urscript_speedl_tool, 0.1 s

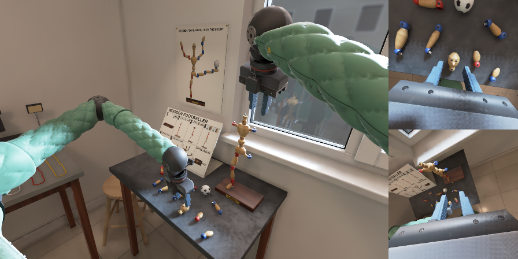R 186 155 530, 16 91 39, 64 21 -74, 29. L -34 564 601, 12 98 14, 71 2 -71, 48. Camera 630, 1 39 92, 100 -2 0

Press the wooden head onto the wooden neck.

speedl(in_tool([0.000, 0.000, 0.000, 0.00, 0.00, 0.00]), a=5) # right
rq_move(187) # right
speedl(in_tool([0.006, 0.005, 0.014, 0.05, -0.03, -0.06]), a=5) # left
rq_move(145) # left
